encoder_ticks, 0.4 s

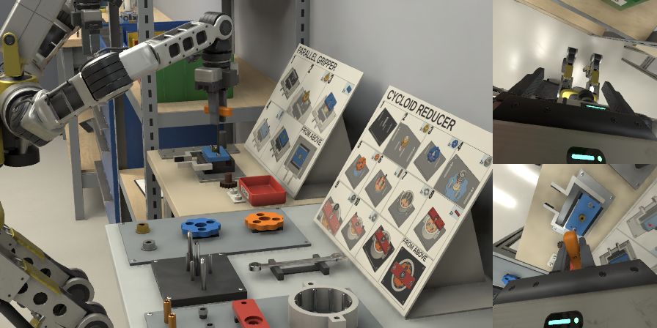R joints 143 56 -125 83 -65 104 75, 435 -376 136, 0 0 -100, 81 59 0, 17. L joints 128 33 -68 107 138 -115 92, 255 114 224, 0 0 -100, 0 -100 0, 110. Torso joints 238. Base. Camera -194 -2085 584, 36 89 -29, 92 -38 -1
3669,2684,621,2991,1314,3226,2902,17,3499,2422,1276,3269,3614,737,3098,110,238,0,0,2048

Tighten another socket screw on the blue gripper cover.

3672,2684,615,2993,1315,3223,2991,0,3499,2422,1276,3268,3613,737,3098,110,238,0,0,2048
